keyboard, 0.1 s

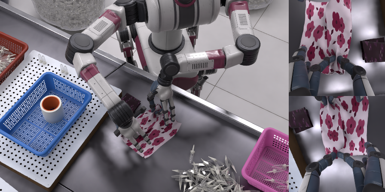R -60 1582 927, 12 97 22, 71 7 -70, 0, tips 0 -10 144, 23 78 145, 0 7 147, -23 78 145. L 40 1609 1055, -23 92 -30, -73 4 68, 0, tips 0 9 146, 23 -83 143, 0 -9 148, -23 -80 144. Camera 1647, 0 82 57, 100 0 0

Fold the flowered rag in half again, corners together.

L> d3 r8 s3 index 0 1 1 ring 0 1 1
